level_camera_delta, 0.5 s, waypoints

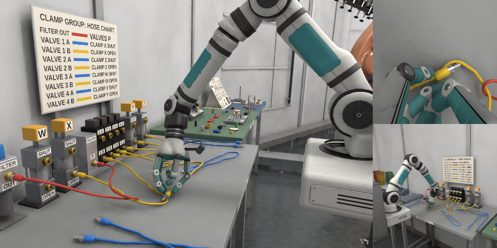R -48 369 777, -8 89 -45, -99 -10 -2, 23, tips 0 -16 146, -20 7 93, 16 21 146, -10 13 147, 12 4 124. Base. Camera 393, 0 22 98, 100 -1 0

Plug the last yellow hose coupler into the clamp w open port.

R500508500500500500501t500501499i500500500m500500500r500501499l500500500 B500500500
